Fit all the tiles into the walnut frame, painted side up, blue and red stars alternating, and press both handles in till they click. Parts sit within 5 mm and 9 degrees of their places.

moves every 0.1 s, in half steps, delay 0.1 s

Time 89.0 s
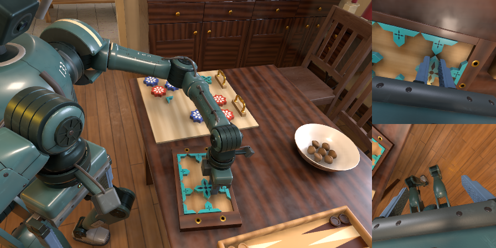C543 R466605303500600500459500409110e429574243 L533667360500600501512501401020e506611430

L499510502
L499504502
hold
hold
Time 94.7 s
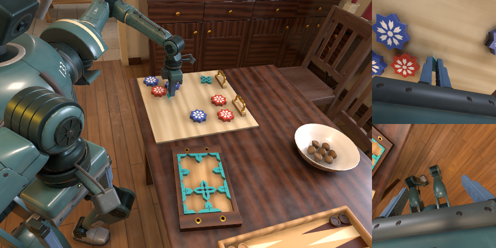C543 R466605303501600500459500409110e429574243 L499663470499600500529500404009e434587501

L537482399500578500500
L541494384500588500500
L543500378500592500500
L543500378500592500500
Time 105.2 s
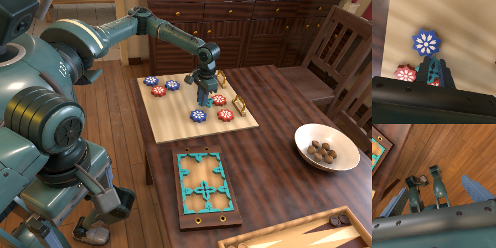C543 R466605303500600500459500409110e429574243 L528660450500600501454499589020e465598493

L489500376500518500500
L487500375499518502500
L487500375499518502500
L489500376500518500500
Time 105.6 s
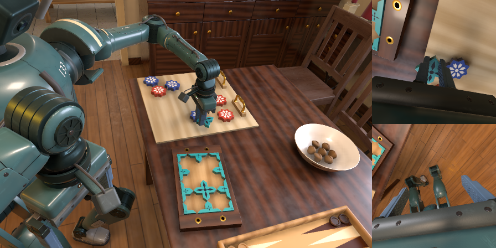C543 R466605303500600500459500409110e429574243 L525660423499600501466499594020e478601484

L487500375498518499500e567508428
L489500376498516499500
L489500379500516500500
L489504392499516502500
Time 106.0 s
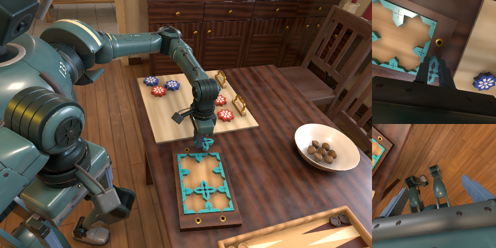C543 R466605303500600500459500409110e429574243 L522660396500600501478499598020e493604468

L491514411497512500500
L494520437498508499500
L495520458500506500500
L497516478500504500500
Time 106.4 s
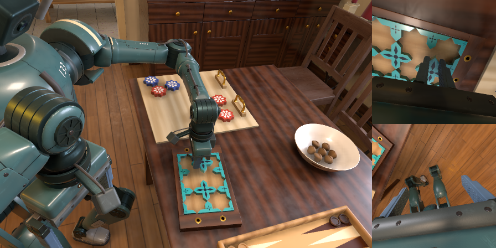C543 R466605303501600500459500409110e429574243 L520663379499600500487499599020e501607452

L500514490
L500508497
hold
hold
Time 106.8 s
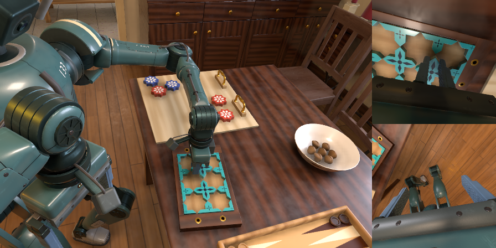C543 R466605303501600500459500409110e429574243 L520666376499600500488499599020e502609449

hold
L500502500
L500508500
L500514500
L500516500
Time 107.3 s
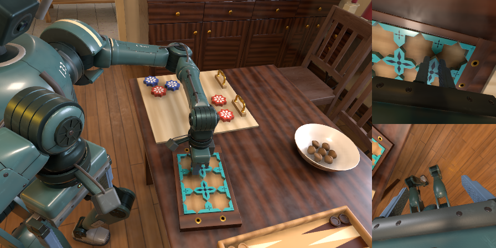C543 R466605303501600500459500409110e429574243 L520667377499600500488499599020e502609449

L500514500
L500510500
hold
hold
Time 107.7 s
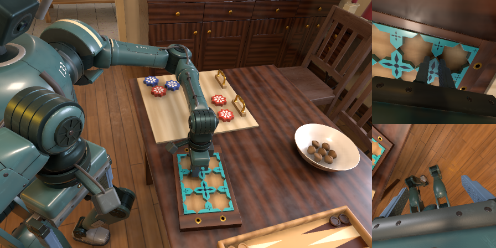C543 R466605303501600500459500409110e429574243 L520669377500600500488500599020e502610449

L500502500500500500515
L500502500500500500511
hold
hold
L501496498
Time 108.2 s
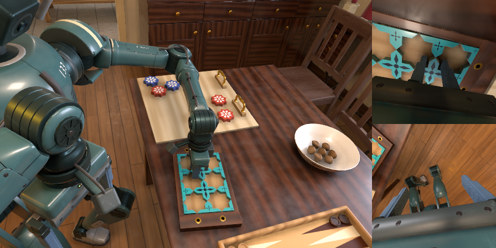C543 R466605303500600500459500409110e429574243 L520670377499600500488499599031e502611449

L501486498
L502474501
L506468515
L514466531
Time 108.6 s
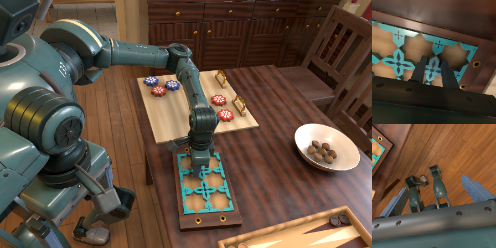C543 R466605303500600500459500409110e429574243 L520667376499600500488500599031e502609449

L524466553
L534470573e479474555
L542482595500502500500
L549494608
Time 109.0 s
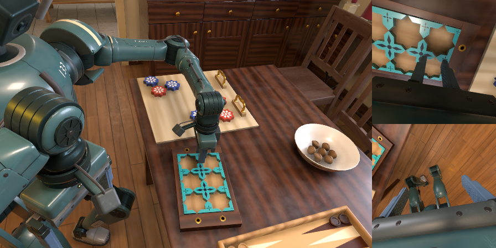C543 R466605303501600500459500409110e429574243 L525660387499600500488500599031e499605458

L551500612
L551502612500502500500
L553500614
L553500614
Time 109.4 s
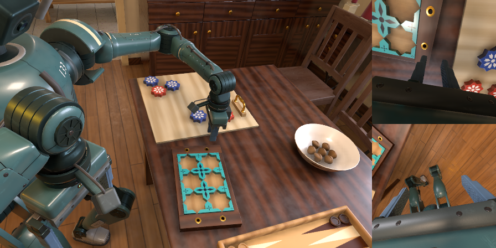C543 R466605303501600500459500409110e429574243 L536659411499600500489500599031e491603471

L553500614e474488530
L550500611501502498500e484488520
L545504597
L536510580
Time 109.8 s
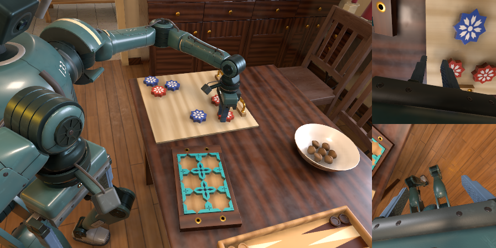C543 R466605303501600500459500409110e429574243 L547659435499600500490500600031e486601478

L526516557
L515518535
L509512515
L503504505
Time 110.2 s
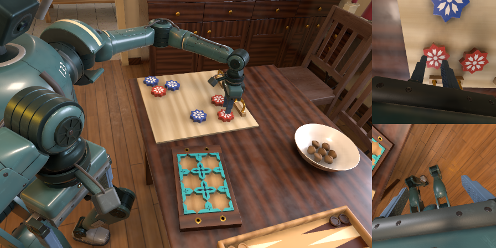C543 R466605303501600500459500409110e429574243 L553662448500600500490500600031e485602479

hold
hold
L500504500500500500540
L500506500500500500540
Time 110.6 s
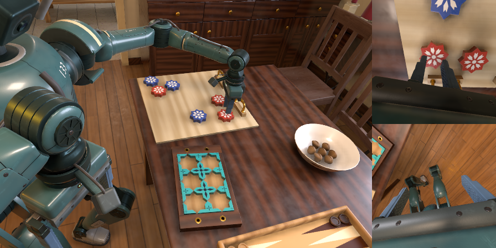C543 R466605303501600500459500409110e429574243 L554663449500600500491500600031e485602479

L500506500502500501540
L500508500502500501533
L500516500
L500522500
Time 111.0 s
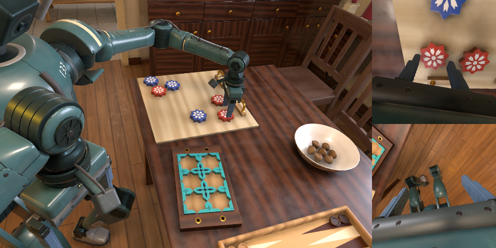C543 R466605303501600500459500409110e429574243 L554665449499600501491499600062e485603478

L501522498
L500518497
L498512499
hold
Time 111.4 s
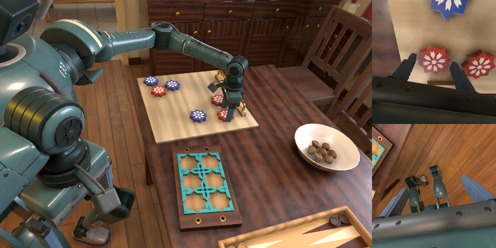C543 R466605303501600500459500409110e429574243 L554669449499600501491499600072e485604478

hold
hold
L500500500498500499484
hold
hold
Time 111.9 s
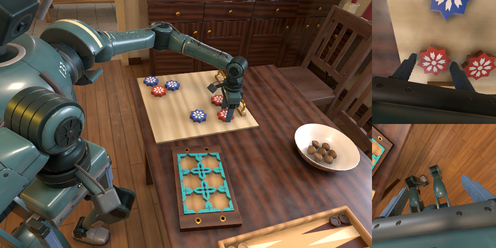C543 R466605303500600500459500409110e429574243 L554669449500600500491500600066e485604478

hold
L500492500
L500478500500500500492
L499468492
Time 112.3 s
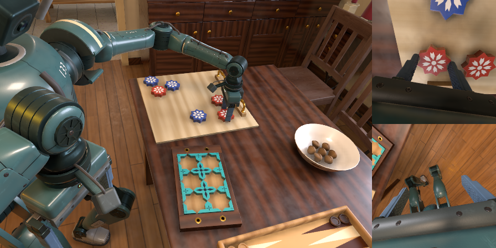C543 R466605303500600500459500409110e429574243 L554668449500600500491500600062e485604478

L493464479500496500500
L485464458500492503500
L478464431500486503500e510488490
L471474408500482500500e514492486
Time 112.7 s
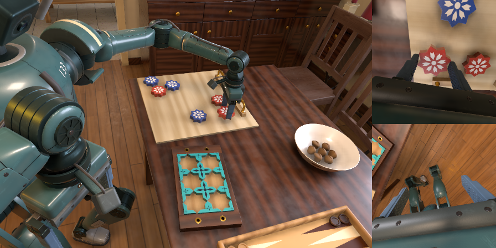C543 R466605303500600500459500409110e429574243 L552661442499600500486500599062e485602478

L465488390500480500500e521500476
L461498382500478500500e529504467
L461500379500476500500e534506458
L461500382499476502500e535506453
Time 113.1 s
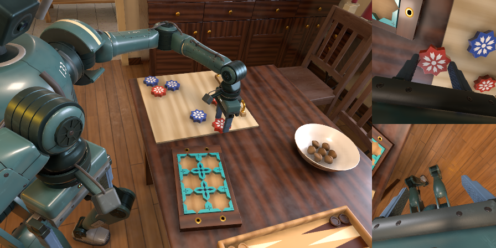C543 R466605303500600500459500409110e429574243 L544658419500600501471499596062e490602473

L464500385499478502500
L467506394500480500500
L472514414500482500500
L479520437500486500500
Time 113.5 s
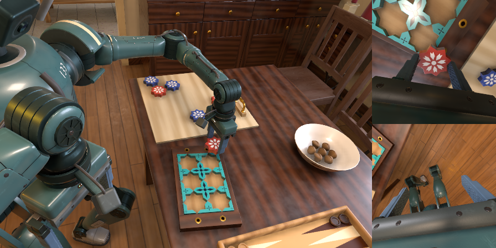C543 R466605303500600500459500409110e429574243 L536659395500600501456499590062e498603461

L488520460498492499500
L493518479
L496512492499498502500
L498506496
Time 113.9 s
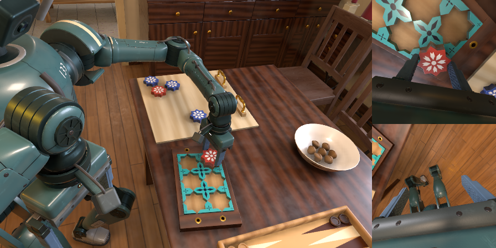C543 R466605303501600500459500409110e429574243 L534663388500600500451500587062e500606455

L500502497500500500500
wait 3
L500500500
L499502502
L499508502
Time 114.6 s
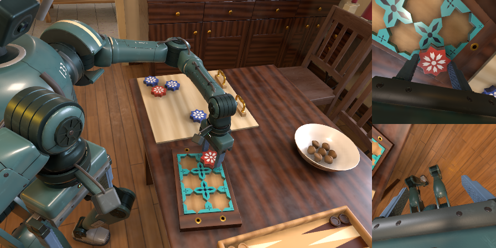C543 R466605303500600500459500409110e429574243 L533664387500600500451499587062e501607455

L500512500
L500516500
L500516500
hold
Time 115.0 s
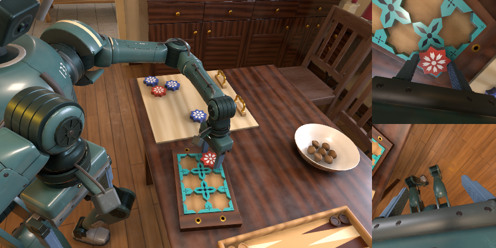C543 R466605303500600500459500409110e429574243 L533666387499600500451499587062e500608455

L500502500
hold
hold
L500500500500500500515
L500500500500500500505
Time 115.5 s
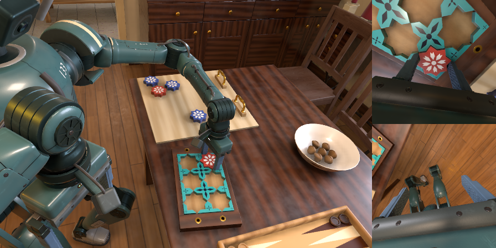C543 R466605303501600500459500409110e429574243 L533668387500600500451499587062e500608455

hold
hold
hold
hold
L500492500
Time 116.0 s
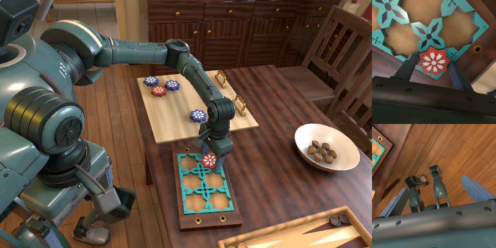C543 R466605303501600500459500409110e429574243 L533668387500600500451499587067e500608455

L500480500
L498470509
L493466522
L485470544500498500500
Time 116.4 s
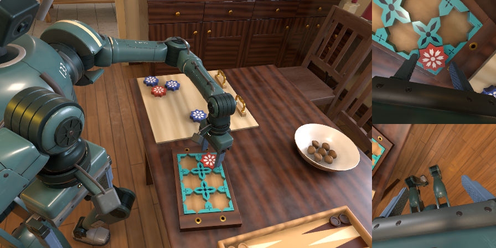C543 R466605303500600500459500409110e429574243 L533663389500600500451500587067e500607455

L477480571
L470490596500498500500e448484584
L462498615500498500500e430478598
L458500623500498500500
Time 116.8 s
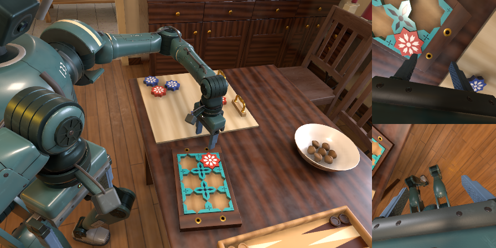C543 R466604303500600500459500409110e429574243 L528659405500600500450500586067e493604469

L459500626
L459500626502498501500
L459500626502496501500
L459500626
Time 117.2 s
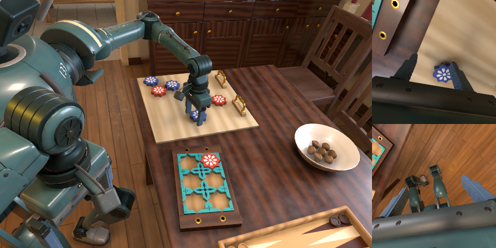C543 R466605303500600500459500409110e429574243 L519659433500600500448500586067e473600488

L459500626499498502500
L457500624500498503500
L459500626502496501500
L459500626
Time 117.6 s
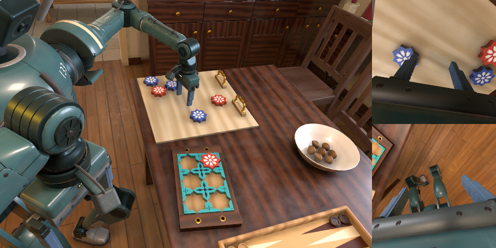C543 R466605303500600500459500409110e429574243 L510659460499600500447500585067e449594499

L459500626500498500500
L462502615500498500500
L467508602
L475512580502498501500e467494499
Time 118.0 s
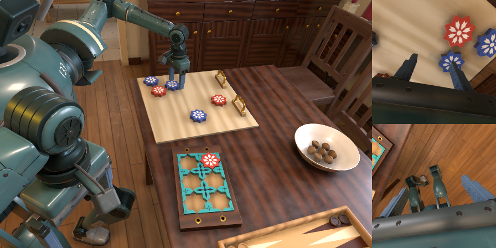C543 R466605303501600500459500409110e429574243 L501659486500600499445500584067e431588501

L482516552e480500499
L492516527e490500500
L497508510e497502500
hold
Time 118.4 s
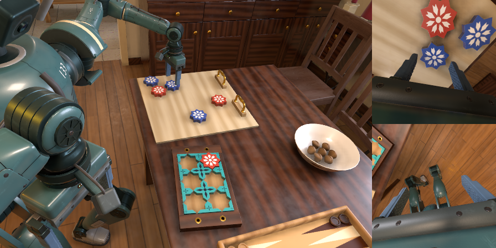C543 R466605303500600500459500409110e429574243 L498663495499600500445500583067e426587501

L500500500
hold
hold
L501516498500500500505
L500532500
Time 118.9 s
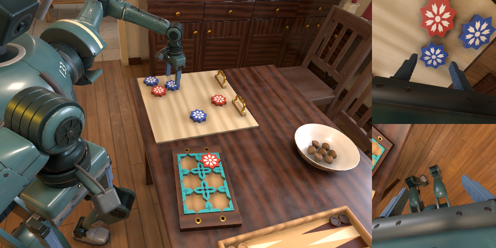C543 R466605303500600500459500409110e429574243 L498662496499600500444500583067e426587501

L500532500
L500522500
L500512500
hold
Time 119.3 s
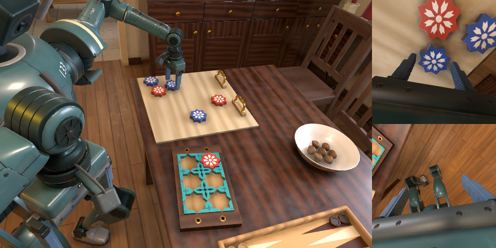C543 R466605303501600500459500409110e429574243 L498668496499600500444500583072e428588501

hold
hold
L500500500500500500484
hold
hold
